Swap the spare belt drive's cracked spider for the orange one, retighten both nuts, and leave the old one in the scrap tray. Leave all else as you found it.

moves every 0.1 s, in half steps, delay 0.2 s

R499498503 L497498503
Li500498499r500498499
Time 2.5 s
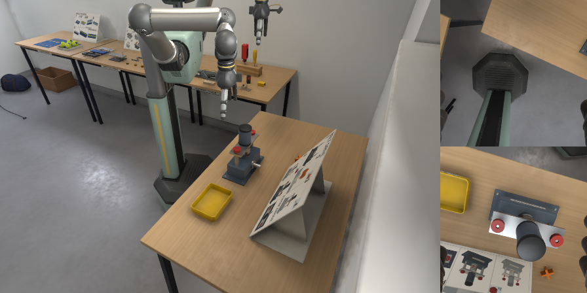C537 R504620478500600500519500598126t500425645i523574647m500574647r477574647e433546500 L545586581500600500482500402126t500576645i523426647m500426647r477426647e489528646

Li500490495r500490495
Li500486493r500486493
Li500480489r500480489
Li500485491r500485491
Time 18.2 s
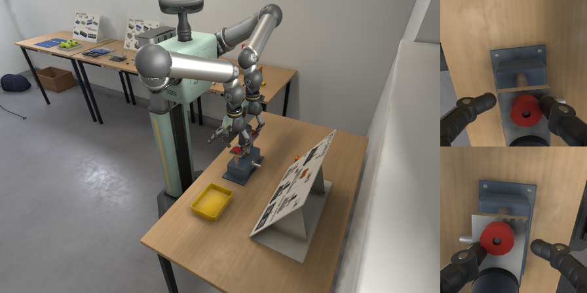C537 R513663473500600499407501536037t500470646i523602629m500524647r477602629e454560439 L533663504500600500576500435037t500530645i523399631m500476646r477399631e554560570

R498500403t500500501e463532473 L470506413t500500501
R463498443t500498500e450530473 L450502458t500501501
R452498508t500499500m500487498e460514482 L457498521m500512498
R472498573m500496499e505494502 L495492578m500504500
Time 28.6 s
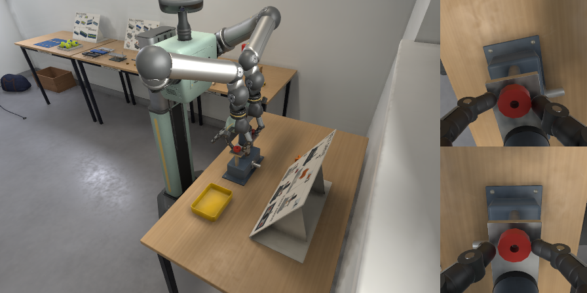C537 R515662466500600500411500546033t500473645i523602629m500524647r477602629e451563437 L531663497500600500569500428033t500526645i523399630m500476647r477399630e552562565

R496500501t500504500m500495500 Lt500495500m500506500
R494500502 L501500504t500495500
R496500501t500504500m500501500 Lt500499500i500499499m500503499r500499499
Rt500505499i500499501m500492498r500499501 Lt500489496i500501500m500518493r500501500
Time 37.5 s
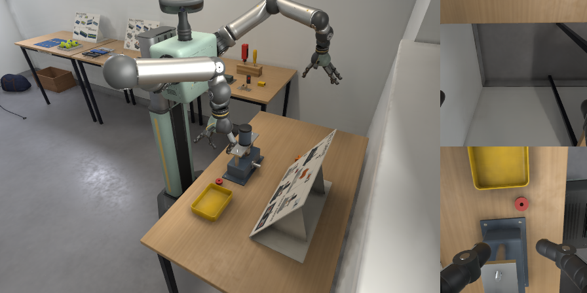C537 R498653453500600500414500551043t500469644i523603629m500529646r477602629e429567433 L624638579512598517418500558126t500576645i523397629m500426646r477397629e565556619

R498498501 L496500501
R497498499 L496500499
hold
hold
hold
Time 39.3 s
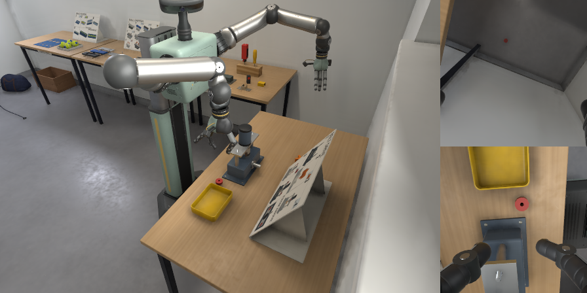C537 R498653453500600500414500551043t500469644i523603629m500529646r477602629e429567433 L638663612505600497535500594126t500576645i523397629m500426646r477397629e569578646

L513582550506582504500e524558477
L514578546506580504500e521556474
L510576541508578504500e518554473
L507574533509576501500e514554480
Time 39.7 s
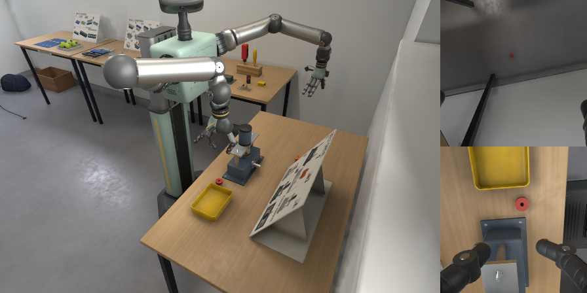C537 R498653453500600500414500551043t500469644i523603629m500529646r477602629e428567433 L642681624499600500583501556126t500576645i523397629m500426646r477397629e573589642

L505572528508570499500e510554486
L503570522506564500500e507550485
L503566514506560498500e503548490
L501558508506552498500e502544493
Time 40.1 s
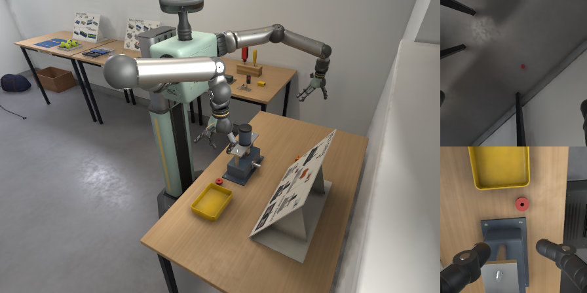C537 R498653453500600500414500551043t500469644i523603629m500529646r477602629e428568433 L644698631499600506600501503126t500576645i523397629m500426646r477397629e575601638

L498552505506544498500e498534494
L498530501503526497500
L497504499499508498500
hold
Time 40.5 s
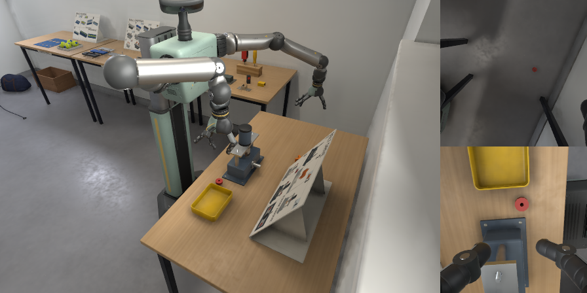C537 R498653453500600500414500551043t500469644i523603629m500529646r477602629e428567433 L644711633503599510594501466126t500576645i523397629m500426646r477397629e575608638

L498496501
hold
hold
hold
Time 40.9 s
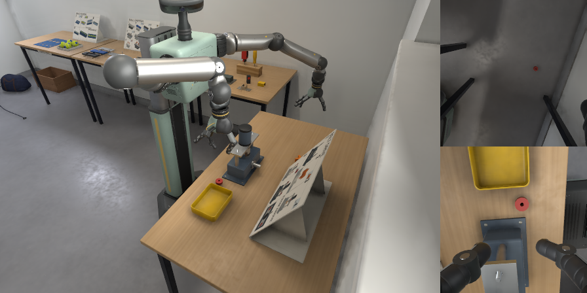C537 R498653453500600500414500551043t500469644i523603629m500529646r477602629e429567433 L645711633503599509594500465126t500576645i523397629m500426646r477397629e575608638

hold
L496496499
hold
hold
hold
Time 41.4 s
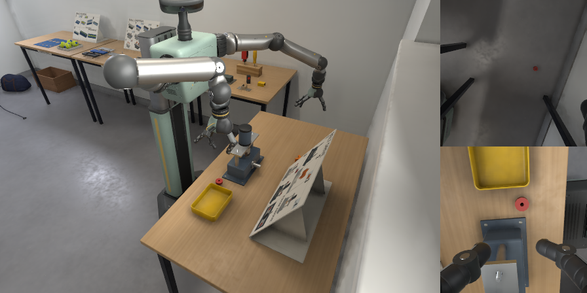C537 R498653453500600500414500551043t500469644i523603629m500529646r477602629e429567433 L644711633503599509594500465126t500576645i523397629m500426646r477397629e575608639

R492512477 L493470498500502500500t500496500m500504500
R488526453 L486440496t500493500m500508500
R482536436 L471422489498504501500t500490500m500510500
R480542424 L455414480496506501500t500490500m500510500
R480544418497500499500 L437420475496506501500t500491500m500510500
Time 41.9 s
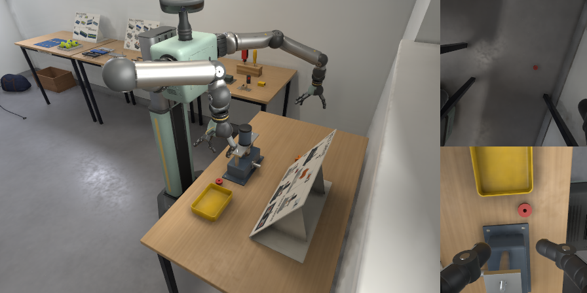C537 R497657446500600500414500551043t500469644i523603629m500529646r477602629e425572431 L643703632503600509593500464120t500571645i523397629m500432647r477397629e573601645

R480546416e485526493 L424432471497506503500t500492500m500511500
R480546418e490520495 L418448465497504503500t500493500m500511500
R480546418 L414456458497504503500t500494499m500511500e473480539
R483546419 L415468455497504503500t500493499m500511500e479478526
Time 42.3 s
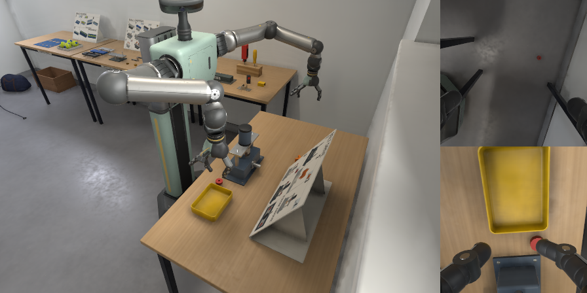C537 R493667428500600500414500551043t500469644i523603629m500529646r477602629e421579429 L629686626503600506591500459097t500560646i523397629m500445647r477397629e565594660

R485544419e506530492 L412476454497504503500t500493499m500512500
R483540427e506530492 L412484454497506503500t500492500m500512500
R483534438e506526494 L410488453497506503500t500491500m500512500
R488522453e502522495 L409494451497504503500t500491500m500510500
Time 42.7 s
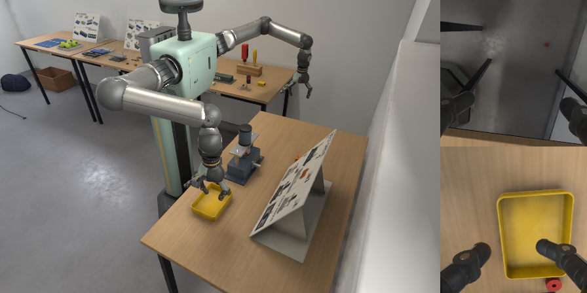C537 R489677410500600500414500551043t500469644i523603629m500529646r477602629e421585427 L610680616503600504590499456076t500553645i523397629m500459647r477397629e560592667

R491512469 L408500449497504503500t500491500m500505500
R495504485 L414504447498504505500t500491500m500504500
L417508444498504505500t500490500
L424510446497504503500t500489500
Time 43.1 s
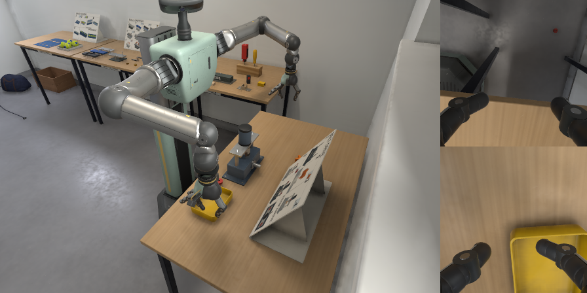C537 R487682401500600500414500551043t500469644i523603629m500529646r477602629e422588427 L590679605502600502588499453056t500543645i523397629m500469647r477397629e560592667

L434512451496504501500t500496500m500508499
L451510462t500486497i500503502m500524493r500503502
L466508474499502503500t500498500i500500499m500499500r500500499
L483504487499502503500t500498500i500499499r500499499
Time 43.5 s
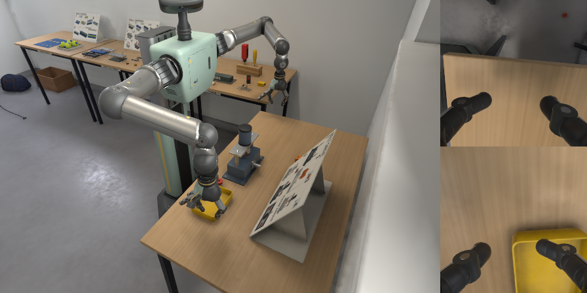C537 R487682400500600499414500551043t500469644i523603629m500529646r477602629e422588427 L575681593501600501587499451041t500534645i523398629m500475646r477398629e564591662

hold
hold
L499498503
hold
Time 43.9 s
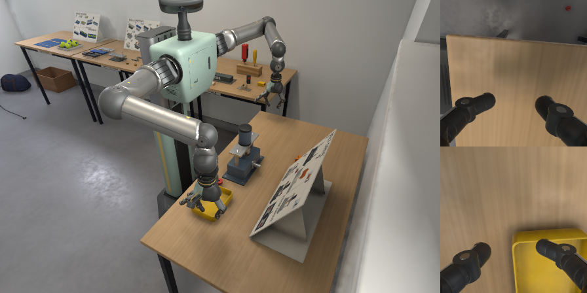C537 R487682400500600499414500551043t500469644i523603629m500529646r477602629e421588427 L572682591500600500587500450040t500530645i523397629m500473646r477397629e565591660

hold
hold
L501500502
hold
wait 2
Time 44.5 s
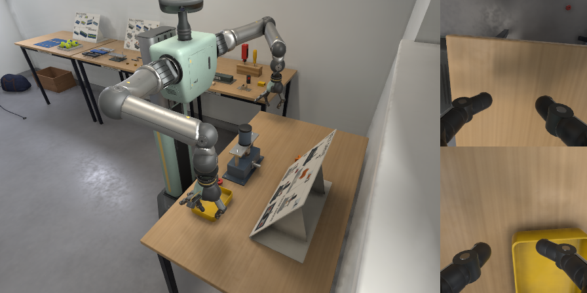C537 R487682400500600499414500551043t500469644i523603629m500529646r477602629e421588427 L572682591500600500587500450041t500530645i523397629m500472646r477397629e565591660

B498500501
B493499504
B486497507
B478495511
B471494515
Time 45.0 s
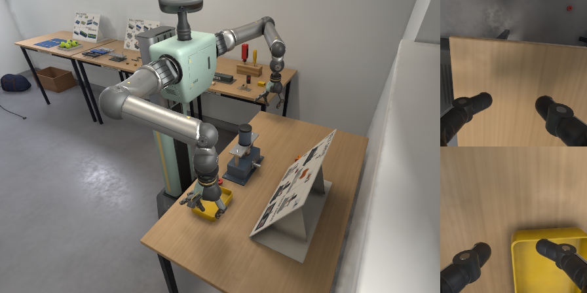C537 R487682402500600499413500550043t500469644i523603629m500529646r477602629e420588428 L570683593500600500587501451041t500530645i523397629m500472646r477397629e561591663

B464492519
B459491522
B453490525
L498500501 B448488527
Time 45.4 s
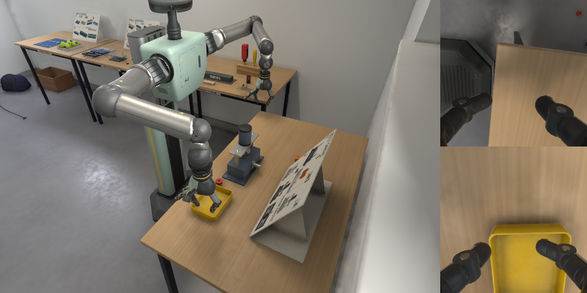C537 R481682409500600499411500545043t500469644i523603629m500529646r477602629e413588431 L553682605500600500590500456041t500530645i523397629m500472646r477397629e540591674

B442486530
B439486532
B436485534
B435485534
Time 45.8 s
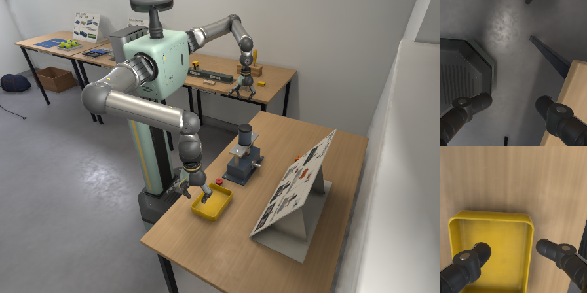C537 R471682420500600499407500536043t500469644i523603629m500529646r477602629e402588436 L525683621500600500593500464041t500530645i523397629m500472646r477397629e506592689

B432484536
B433484535
B432484536
B432484536
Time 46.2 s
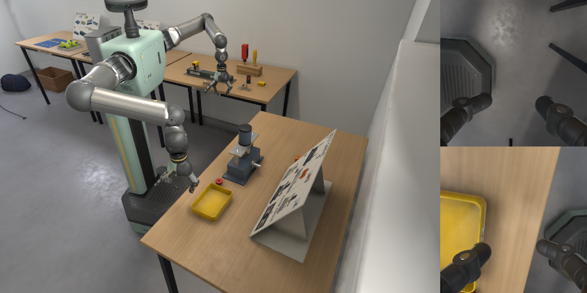C537 R458682432500600499404500526043t500469644i523603629m500529646r477602629e388588440 L490682638500600500597500474041t500530645i523397629m500472646r477397629e464592703

B434485535
R500500500 B435485534
B441486531
B445487529
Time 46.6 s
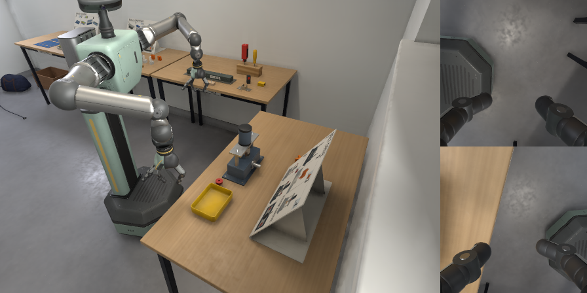C537 R443682442500600499401501516043t500469644i523603629m500529646r477602629e373588443 L453682651500600500599500485041t500530645i523397629m500472646r477397629e421592712

B448488528
B453490525
B458491522
B466492518
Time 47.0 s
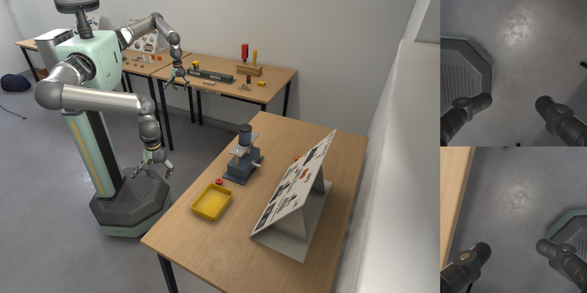C537 R432682449500600499400500507043t500469644i523603629m500529646r477602629e362588444 L424683657500600500600500494041t500530645i523397629m500472646r477397629e386592716

B471494515
B479496511
B486497507
B493498504
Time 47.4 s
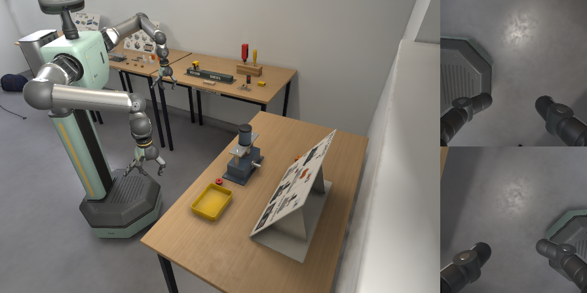C537 R425682452501600500400501502043t500469644i523603629m500529646r477602629e356588444 L407682660500600500600500498041t500530645i523397629m500472646r477397629e367592717

hold
hold
hold
hold
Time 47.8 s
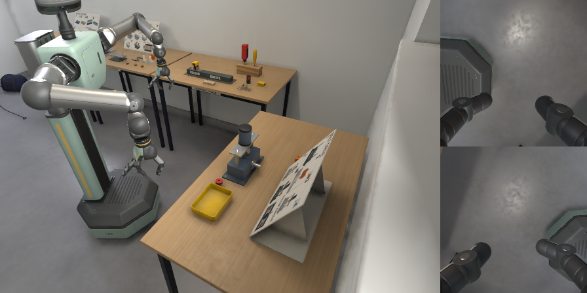C537 R425682453500600500400500502043t500469644i523603629m500529646r477602629e355588444 L405683661500600500600500499041t500530645i523397629m500472646r477397629e364592717

hold
hold
hold
hold
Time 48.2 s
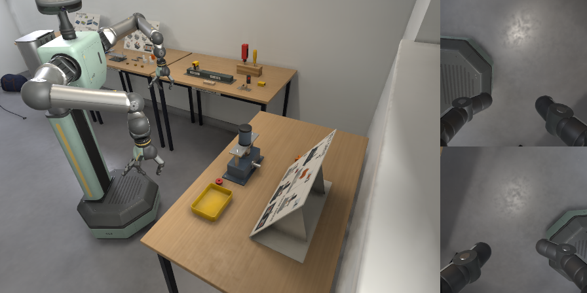C537 R424682453500600500400500502043t500469644i523603629m500529646r477602629e354588444 L405682661500600500600500499041t500530645i523397629m500472646r477397629e364592717

R498500501 L498502501
R498504501e503506501 L498506501e502508499
R496512501e503514501 L498512501e502514499
R498518501e504520501 L498518501e502520499
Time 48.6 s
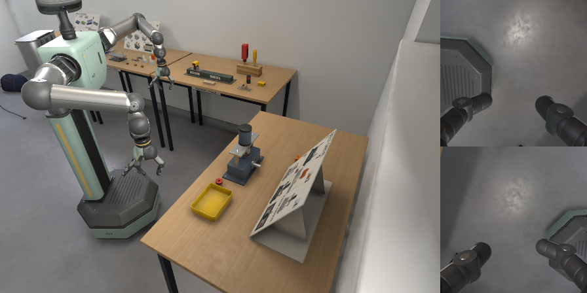C537 R424683453501600500400501502043t500469644i523603629m500529646r477602629e354588444 L405683661500600500600500499041t500530645i523397629m500472646r477397629e364592717

R498524501e505526502 L498524501e502526499
R498532501e503532503 L498532501e502532499
R498536501e503538501 L498538501e502538499
R499540503e504540501 L498542501e504542499
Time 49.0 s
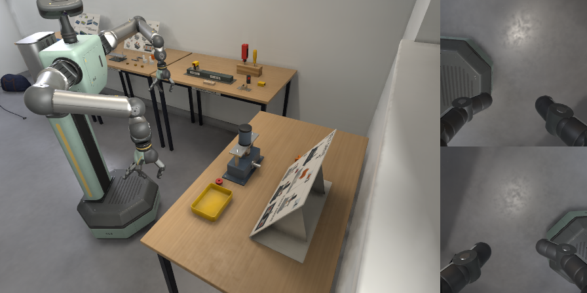C537 R424689453500600499400500502043t500469644i523603629m500529646r477602629e354594444 L405689661500600500600500499041t500530645i523397629m500472646r477397629e364598717

R498546501e507540502 L498548501e504542499
R498544501e505540502 L498544501e504540499
R498540501e504542501 L498542501e502542499
R498536501e503538501 L498536501e502538499
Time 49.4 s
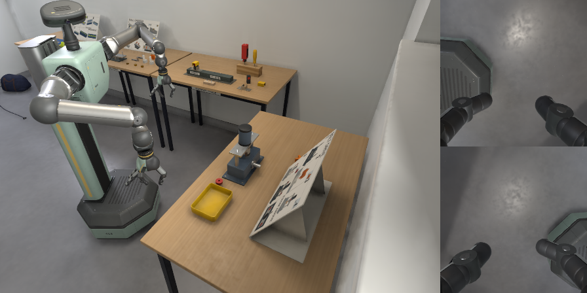C537 R424699453500600499400500502043t500469644i523603629m500529646r477602629e355603444 L405699661500600500600500499041t500530645i523397629m500472646r477397629e364607717

R498536501e503538503 L499538503e502538499
R498538501e505540502 L498540501e502542499
R498542501e505542502 L498542501e502544499
R500540500e504542501 L498540501e502542499
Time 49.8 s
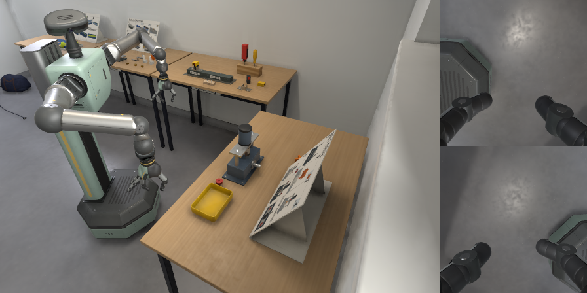C537 R424708453500600499400500502043t500469644i523603629m500529646r477602629e355612444 L405708661500600500600500499041t500530645i523397629m500472646r477397629e364616717

R498532501e503538501 L498536501e502536499
R498536501e503538501 L498538501e502538499
R499538503e505540502 L498538501e502540499
R498538501e505538502 L498540501e502540499
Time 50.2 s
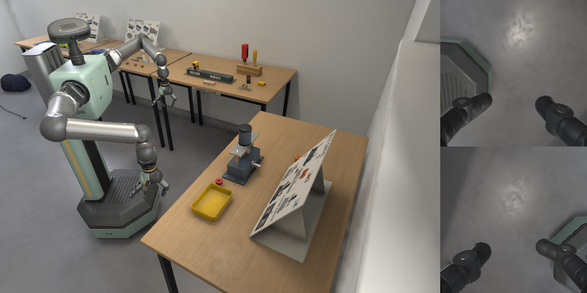C537 R424717453500600500400500502043t500469644i523603629m500529646r477602629e355621444 L405717661500600500600500499041t500530645i523397629m500472646r477397629e364625717

R498538501e503538501 L498538501e502540499
R498538501e503540501 L498538501e502540499
R498538501e503540501 L498540501e502540499
R498540501e504542501 L498542501e502542499
